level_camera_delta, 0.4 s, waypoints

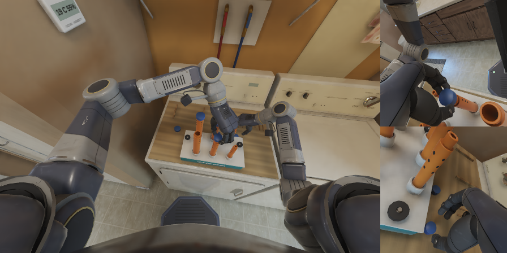R 266 590 375, 0 100 0, -91 0 42, 36, tips 15 21 124, 23 72 126, 6 72 126, -10 40 66, -21 39 59. L 108 419 245, 0 100 0, -58 0 81, 24, tips 15 -27 124, 23 -68 125, 6 -66 125, -10 -43 56, -22 -42 51. Base. Head 0 55. Camera 1569, 0 82 57, 100 0 0

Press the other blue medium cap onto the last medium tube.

R500500500500500500499t500500500m500500499r500500500l500500499 L500511501499500501484t501486496i499508498m500505498r500500500l501501501 B500500500 E499500
